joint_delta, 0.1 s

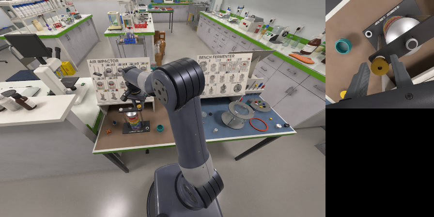R joints -30 35 73 0 72 -131, 490 245 246, 0 0 -100, 33 95 0, 37. Torso joints 528. Base. Head -6 49. Camera 19 146 751, 65 -7 -75, -11 -99 0

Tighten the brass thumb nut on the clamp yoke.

R500500501500499231500
